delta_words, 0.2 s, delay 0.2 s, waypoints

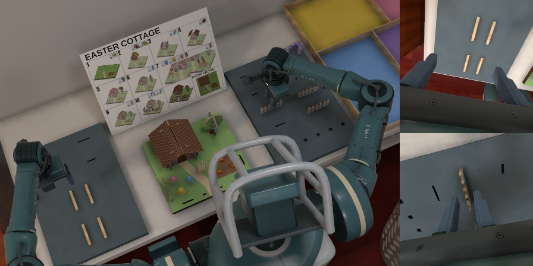R 168 1531 940, 0 100 0, -41 0 91, 24. L -457 1397 588, 0 100 0, 91 0 41, 90. Base. Camera 1614, -4 88 47, 100 4 0

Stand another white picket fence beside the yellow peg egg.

R down 7 near 1 tipaway 0 L right 0 tipright 1 B500500500
